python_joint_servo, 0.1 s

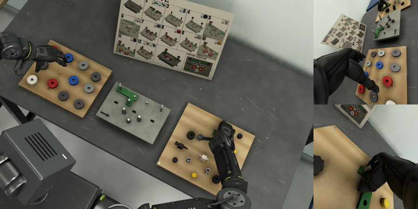R joints 79 58 -118 82 47 -23 60, 566 -367 -2, 0 -1 -100, 100 1 0, 21, tips 14 16 90, 14 62 92, 5 37 62, -9 34 55, -18 33 50. L joints 72 81 -87 117 88 -42 -11, 450 281 144, 0 0 -100, -71 71 0, 81, tips 13 10 103, 18 -89 104, 3 -90 105, -11 -90 102, -24 -88 86. Torso joints 810. Base. Camera 34 -251 1396, 35 10 -93, 46 -89 8
right.servo_j([1.374, 1.006, -2.063, 1.431, 0.814, -0.409, 1.051])
right.gripper.move(0.021)
right.move_thumb(0.014, 0.016, 0.090)
right.move_index(0.014, 0.062, 0.092)
right.move_middle(0.005, 0.037, 0.062)
right.move_ring(-0.009, 0.034, 0.055)
right.move_little(-0.018, 0.033, 0.050)
left.servo_j([1.264, 1.409, -1.519, 2.048, 1.528, -0.733, -0.194])
left.gripper.move(0.081)
left.move_thumb(0.013, 0.010, 0.103)
left.move_index(0.018, -0.089, 0.104)
left.move_middle(0.003, -0.090, 0.105)
left.move_ring(-0.011, -0.090, 0.102)
left.move_little(-0.024, -0.088, 0.086)
torso.move(0.810)
base.move(0.000, 0.000, 0.000)

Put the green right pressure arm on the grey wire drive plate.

right.servo_j([1.374, 1.004, -2.064, 1.429, 0.817, -0.408, 1.049])
right.gripper.move(0.011)
right.move_thumb(0.014, 0.023, 0.090)
right.move_index(0.014, 0.057, 0.092)
base.move(0.000, 0.000, 0.001)
